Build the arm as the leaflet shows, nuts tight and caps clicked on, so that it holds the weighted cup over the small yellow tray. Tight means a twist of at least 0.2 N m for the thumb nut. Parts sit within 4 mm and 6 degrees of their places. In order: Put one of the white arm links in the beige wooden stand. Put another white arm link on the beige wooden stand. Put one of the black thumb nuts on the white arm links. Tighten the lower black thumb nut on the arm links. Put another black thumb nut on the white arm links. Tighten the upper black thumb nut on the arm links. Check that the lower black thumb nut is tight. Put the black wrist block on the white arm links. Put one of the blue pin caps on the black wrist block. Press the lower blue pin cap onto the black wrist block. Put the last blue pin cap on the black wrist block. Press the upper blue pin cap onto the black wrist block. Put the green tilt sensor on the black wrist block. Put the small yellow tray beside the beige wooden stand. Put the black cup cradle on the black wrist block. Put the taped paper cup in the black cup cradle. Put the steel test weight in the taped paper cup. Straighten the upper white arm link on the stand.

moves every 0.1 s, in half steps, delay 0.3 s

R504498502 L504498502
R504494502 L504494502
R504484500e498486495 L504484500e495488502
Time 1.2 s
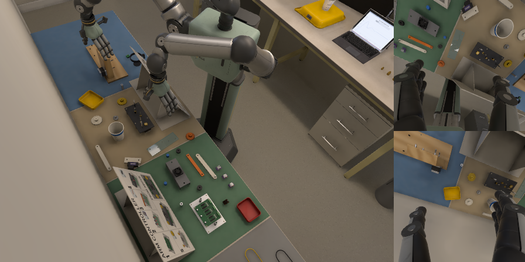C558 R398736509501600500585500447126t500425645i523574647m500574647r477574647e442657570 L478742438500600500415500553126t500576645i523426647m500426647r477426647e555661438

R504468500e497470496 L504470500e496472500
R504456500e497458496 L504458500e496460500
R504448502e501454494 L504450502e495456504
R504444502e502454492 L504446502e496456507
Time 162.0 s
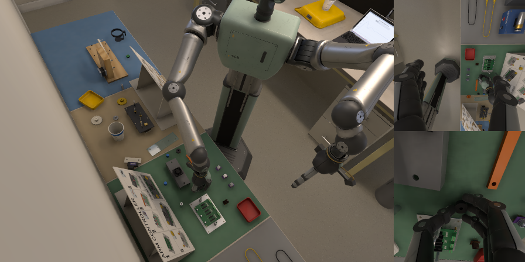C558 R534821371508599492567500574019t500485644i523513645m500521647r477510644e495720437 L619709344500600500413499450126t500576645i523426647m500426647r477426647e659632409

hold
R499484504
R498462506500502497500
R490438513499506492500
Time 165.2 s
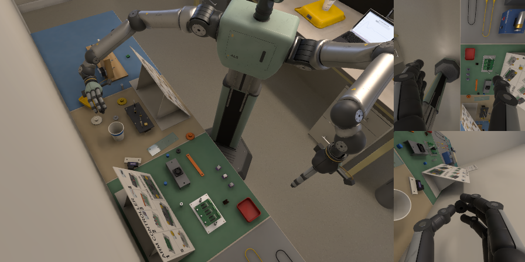C558 R409764441544512411482404478019t500485644i523510645m500521647r477508644e445715541 L619709344500600500413500450126t500576645i523426647m500426647r477426647e659632409

R442484602499528494500
R449484609498530496500e531502554
R459484612494530498500e536508558
R470484618490530500500
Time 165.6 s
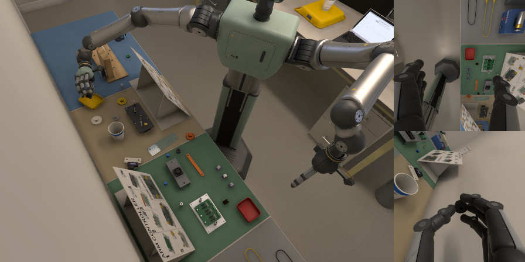C558 R391761460525512404470407480019t500485644i523510645m500521647r477508644e448714548 L619709344500600500413500450126t500576645i523426647m500426647r477426647e659632408

R478484620489530501500
R488488620486530502500
R497490622482530501500
R509494623480530500500
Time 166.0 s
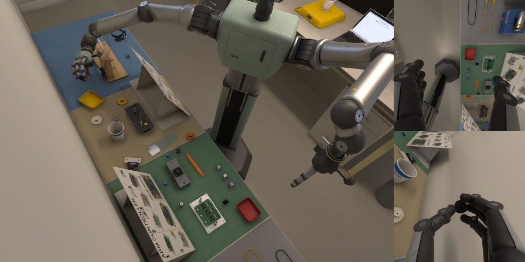C558 R381758482506509401465407489019t500484644i523510645m500521647r477508644e456716561 L619709344500600500413500450126t500576645i523426647m500426647r477426647e659632408

R517496622478530499500
R528502620477530497500
R537508619475528496500
R545516613475528493500
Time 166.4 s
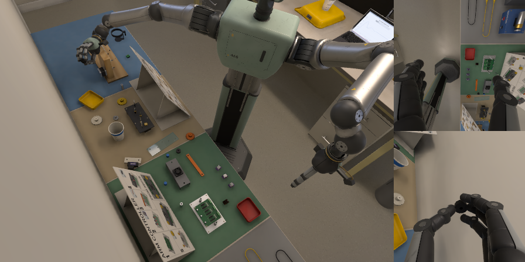C558 R378756511481497402465407510019t500484644i523510645m500521647r477508644e469722572 L619709344500600500413500450126t500576645i523426647m500426647r477426647e659632408

R551526607475528490500
R557540600475526486500
R558552588479526481500
R561568575481526475500t500508497m500484494
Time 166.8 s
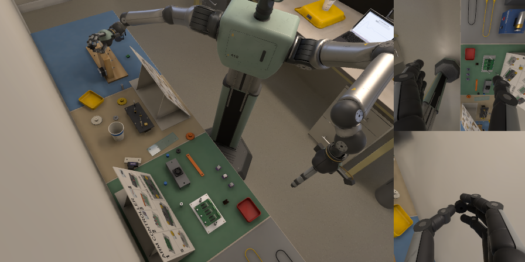C558 R385758537460482410466412533019t500484644i523510645m500521647r477508644e486731579 L619709344500600500413500450126t500576645i523426647m500426647r477426647e658632408

R562582560484526472500
R558592542490524470500
R552598525494524468500
R547606511498522466500
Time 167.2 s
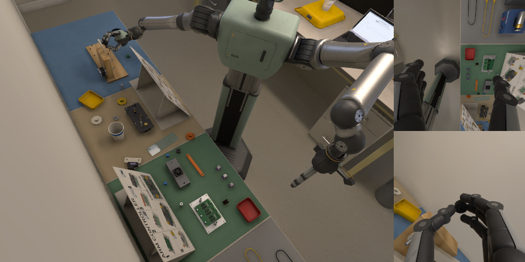C558 R396769556440476424463424553019t500484644i523510645m500521647r477508644e504741579 L619709344500600500413500450126t500576645i523426647m500426647r477426647e658632408

R541608499504522465500
R527596488507518468500
R516580482506516472500
R499552482503510482500
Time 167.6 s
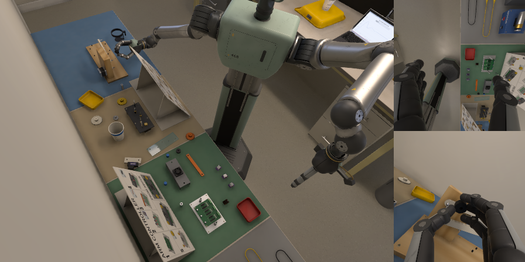C558 R406788563424486436458435564019t500484644i523510645m500520647r477508644e519750574 L619709344500600500413500450126t500576645i523426647m500426647r477426647e658632408

R486522482
R481504488
R491500495501500498500
hold
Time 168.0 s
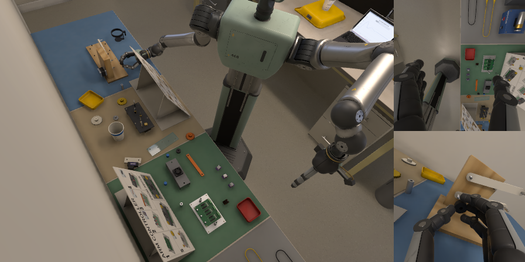C558 R410808559416507447453443567019t500484644i523510645m500520647r477508644e527755567 L619709344500600500413500450126t500576645i523426647m500426647r477426647e658632408

hold
R500498500500502500500
R495500494499506502500
R489502489498508503500
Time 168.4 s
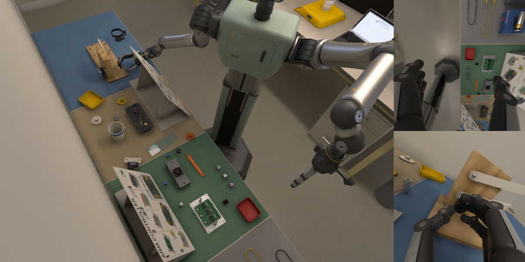C558 R408809558416508447453443567019t500484644i523510645m500520647r477508644e526756567 L619709344500600500413500450126t500576645i523426647m500426647r477426647e658632408

R485502486498510503500
R487502487498512503500
R492502494
hold
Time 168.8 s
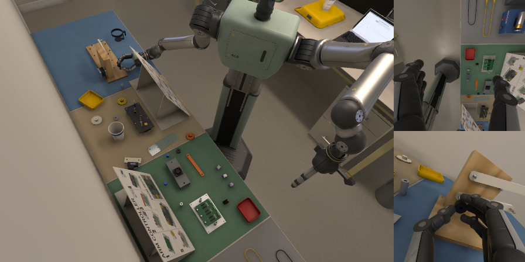C558 R407809557414507449455443568019t500484644i523510645m500520647r477508644e526758564 L619709344500600500413500450126t500576645i523426647m500426647r477426647e658632408

hold
hold
hold
hold
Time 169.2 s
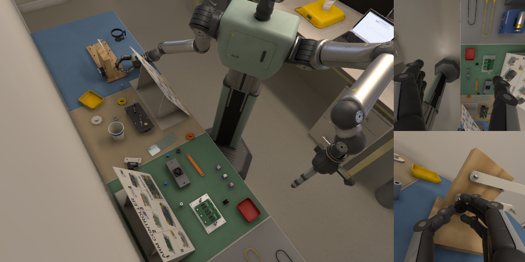C558 R404810555411505454460443572019t500484644i523510645m500520647r477508644e527761560 L619709344500600500413500450126t500576645i523426647m500426647r477426647e658632408

R500500500
hold
R500498500
hold
hold
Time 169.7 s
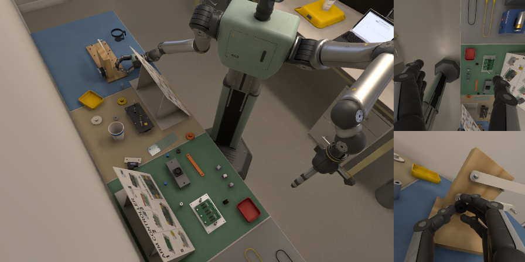C558 R404810555411505454460443572019t500484644i523510645m500520647r477508644e527761560 L619709344500600500413500450126t500576645i523426647m500426647r477426647e658632408

hold
R500500500499500502500
hold
R497500500
R496498499
R497498498
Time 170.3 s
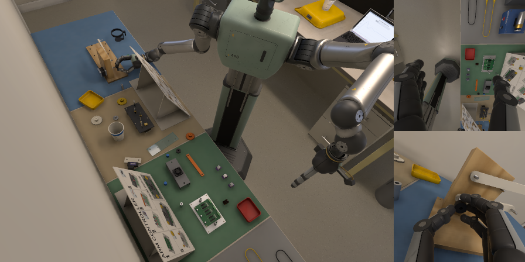C558 R404810554411505454460443572019t500484644i523510645m500520647r477508644e527761560 L619709344500600500413500450126t500576645i523426647m500426647r477426647e658632408

R497498498
R496498499
R494500498
R495500496
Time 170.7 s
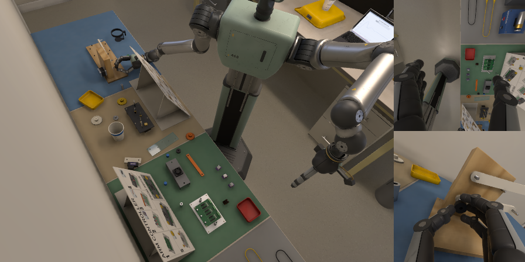C558 R403810554411504454460443572019t500484644i523510645m500520647r477508644e526761560 L619709344500600500413500450126t500576645i523426647m500426647r477426647e658632408

R495500496
R494498498
R494498498
hold
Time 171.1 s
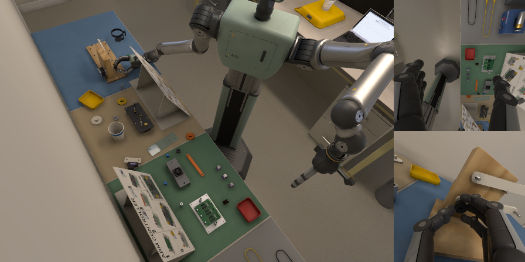C558 R402810553411504454460443572019t500484644i523510645m500520647r477508644e525761560 L619709344500600500413500450126t500576645i523426647m500426647r477426647e658632408

hold
R497498500480500490500
R497498500459498478500
R498498503445496470500
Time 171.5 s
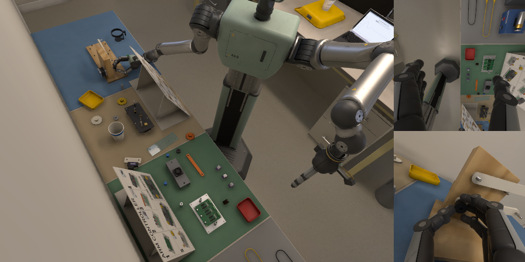C558 R401810552411504454460443572019t500484644i523510645m500520647r477508644e524761559 L619709344500600500413500450126t500576645i523426647m500426647r477426647e658632408

R496496505437496464500
R495496504435496460500
R495496504435496460500
R495496506436496458500
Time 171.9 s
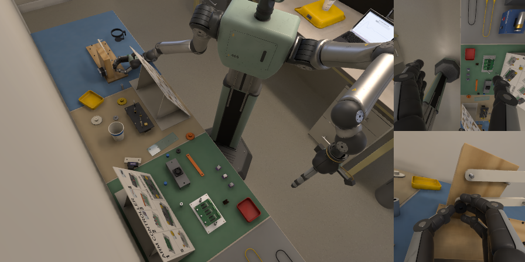C558 R401810552412505452453469582019t500484644i523510645m500520647r477508644e522762559 L619709344500600500413500450126t500576645i523426647m500426647r477426647e658632408

R494496505444498462500
R494496505464500478500
R495498504486500492500
hold
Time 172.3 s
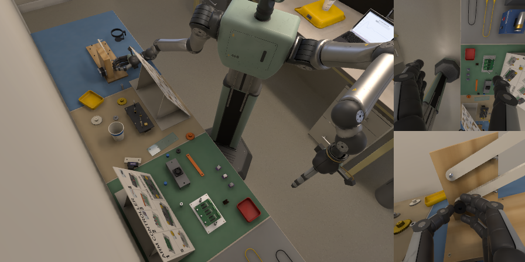C558 R401809552416506446449524583019t500483645i523510645m500519646r477508644e516761559 L619709344500600500413499450126t500576645i523426647m500426647r477426647e658632408

hold
R500500503
hold
hold
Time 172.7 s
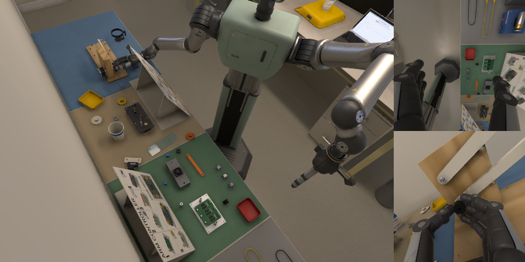C558 R401809553417507445452542577019t500482645i523510645m500518646r477508644e514761560 L619709344500600500413499450126t500576645i523426647m500426647r477426647e658632408

hold
R500500503
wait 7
R498498503t500509498m500489497
R496498505503500502500t500503499m500496499
R495498506514500511500t500499500m500501500
R495498506527498518500i500501500r500501500
R494498508536498522500i500502500m500502500r500502500
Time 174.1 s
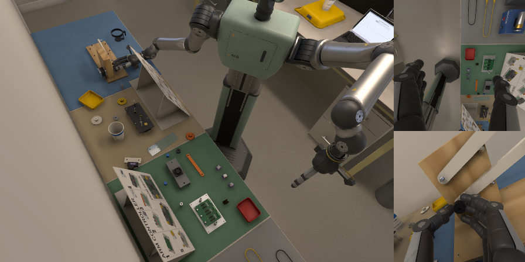C558 R401809553417507445452542577019t500482645i523510645m500519646r477508644e514761560 L619709344500600500413500450126t500576645i523426647m500426647r477426647e658632408

R494500508540498526500t500501499
R494500508545496530500t500500499i500504500m500503500r500504500
R494498508545496530500t500497499i500509501m500506500r500509501
R494496508545498530500t500494499i500513501m500510500r500515502
